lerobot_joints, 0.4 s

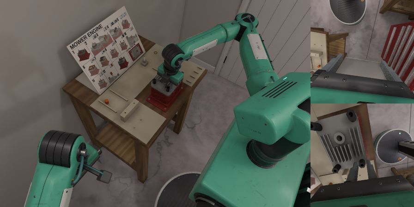R joints 96 57 -94 125 -87 89 161, 468 -241 154, 0 -1 -100, -100 5 0, 24. L joints 110 65 -80 124 -66 108 -116, 420 298 329, 0 0 -100, 0 100 0, 110. Torso joints 645. Base. Camera 181 337 971, 29 -47 -83, -82 -58 4
{"right_j1.pos": 95.8, "right_j2.pos": 56.8, "right_j3.pos": -94.3, "right_j4.pos": 124.5, "right_j5.pos": -87.3, "right_j6.pos": 89.0, "right_j7.pos": 160.5, "right_grip.pos": 22, "left_j1.pos": 110.1, "left_j2.pos": 64.8, "left_j3.pos": -79.9, "left_j4.pos": 124.0, "left_j5.pos": -66.2, "left_j6.pos": 108.0, "left_j7.pos": -116.1, "left_grip.pos": 100, "t1.pos": 644.9, "forward.pos": 0.0, "left.pos": 0.0, "turn_left.pos": 0.0}

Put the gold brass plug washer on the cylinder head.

{"right_j1.pos": 97.3, "right_j2.pos": 57.6, "right_j3.pos": -92.9, "right_j4.pos": 122.4, "right_j5.pos": -85.2, "right_j6.pos": 91.0, "right_j7.pos": 157.7, "right_grip.pos": 22, "left_j1.pos": 110.1, "left_j2.pos": 64.7, "left_j3.pos": -79.9, "left_j4.pos": 124.0, "left_j5.pos": -66.2, "left_j6.pos": 108.0, "left_j7.pos": -116.1, "left_grip.pos": 100, "t1.pos": 644.8, "forward.pos": 0.1, "left.pos": 0.0, "turn_left.pos": 0.0}
